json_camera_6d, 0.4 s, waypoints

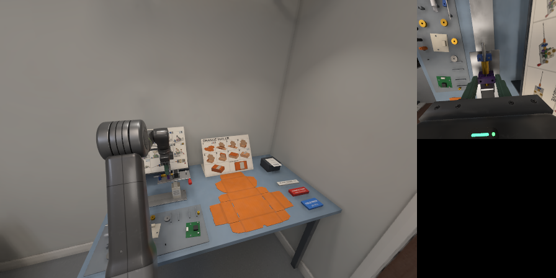R -243 185 819, 0 91 40, -25 -39 89, 39. Camera 707, 0 -92 -40
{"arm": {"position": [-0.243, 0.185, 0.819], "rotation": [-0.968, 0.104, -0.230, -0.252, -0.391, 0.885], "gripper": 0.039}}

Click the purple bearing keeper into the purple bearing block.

{"arm": {"position": [-0.243, 0.195, 0.823], "rotation": [-0.965, 0.099, -0.241, -0.261, -0.390, 0.883], "gripper": 0.000}}
